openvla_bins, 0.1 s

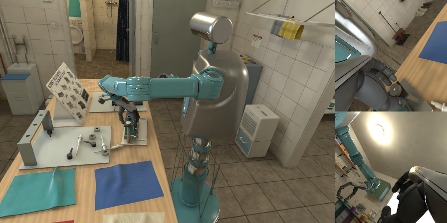R -64 -174 1377, -54 67 -51, -13 -66 -74, 22, tips 17 21 106, 17 72 108, 6 44 74. L -204 56 1073, -9 86 50, -99 -12 3, 37, tips 15 -21 125, 24 -73 126, 6 -73 125. Base. Camera 740, 8 -87 -49

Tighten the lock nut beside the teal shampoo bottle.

128 128 128 128 128 128 59 128 128 128 128 128 128 128 128 128 128 128 128 131 98 110 100 128 128 128 128 128 128 128 128 128 128 128 128
